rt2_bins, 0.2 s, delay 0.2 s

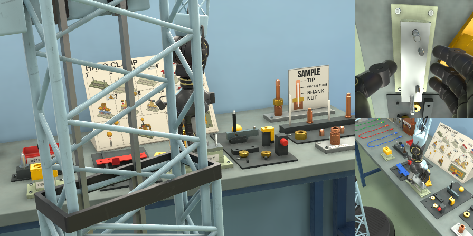R 262 -419 62, 4 -2 -100, 92 -39 5, 54, tips 0 -40 176, 30 38 178, 0 38 178, -30 39 179. Camera -952 478 585, 79 -55 -28, -59 -81 -7

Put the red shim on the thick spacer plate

0 133 135 144 128 128 128 162 128 128 128 128 128 128 128 128 128 128 128 128
